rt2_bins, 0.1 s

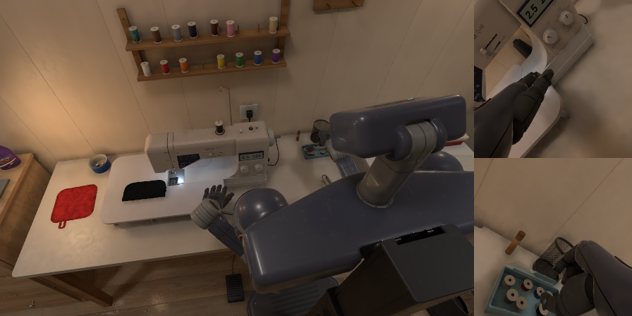R 572 -234 813, 36 -9 -93, 90 -24 37, 12, tips 15 28 124, 16 66 125, 7 43 74, -10 40 66, -22 39 60. L 301 298 865, 2 5 -100, -95 32 0, 29, tips 56 -104 74, 27 -143 96, 4 -153 102, -18 -145 98, -40 -123 85. Base. Camera -180 307 1749, 63 -12 -77, -22 -97 -4

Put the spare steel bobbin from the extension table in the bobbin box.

0 127 129 127 128 128 128 223 128 128 128 128 128 128 128 128 128 128 128 128 128 128 128 128 128 128 128 128 128 179 128 128 128 128 128 128 128 128 128 128 128 128 128 128 128 128 128 128
